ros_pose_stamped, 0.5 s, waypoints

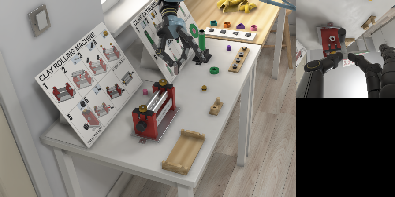R 694 -342 160, -6 80 -60, -96 12 25, 9, tips 0 -18 175, 30 95 176, 0 14 178, -30 95 176. Base. Camera 706 915 917, 7 -80 -59, -100 -1 -9
pose: {position: {x: 0.6936, y: -0.3417, z: 0.1597}, orientation: {x: -0.551, y: 0.704, z: 0.371, w: 0.250}}
gripper: {position: 0.0091}
thumb: {thumb_x: 0.0000, thumb_y: -0.0183, thumb_z: 0.1747}
index: {index_x: 0.0303, index_y: 0.0955, index_z: 0.1763}
middle: {middle_x: 0.0000, middle_y: 0.0141, middle_z: 0.1775}
ring: {ring_x: -0.0303, ring_y: 0.0947, ring_z: 0.1764}
base: {forward: 0.0000, left: 0.0000, turn_left: 0.000}

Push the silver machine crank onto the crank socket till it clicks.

pose: {position: {x: 0.7068, y: -0.3369, z: 0.0739}, orientation: {x: -0.419, y: 0.768, z: 0.343, w: 0.341}}
gripper: {position: 0.0000}
thumb: {thumb_x: 0.0000, thumb_y: -0.0004, thumb_z: 0.1672}
index: {index_x: 0.0303, index_y: 0.0953, index_z: 0.1764}
middle: {middle_x: 0.0000, middle_y: -0.0158, middle_z: 0.1616}
